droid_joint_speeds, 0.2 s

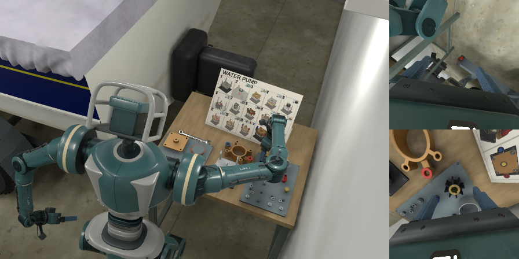R joints 79 61 -86 68 -92 82 -54, 511 -474 879, 0 0 -100, 88 -48 -1, 86. L joints 5 56 -119 62 -103 -66 -158, 83 390 557, 61 -46 -64, 18 87 -46, 110. Torso joints 386. Base. Camera -761 -391 2283, 67 15 -72, 27 -96 6

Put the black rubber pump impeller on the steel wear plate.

[-0.02, 0.00, -0.01, 0.01, -0.01, -0.02, 0.00, 0.25, 0.00, 0.00, 0.00, 0.00, 0.00, 0.00, 0.00, 0.00, 0.000, 0.000, 0.000, 0.00]
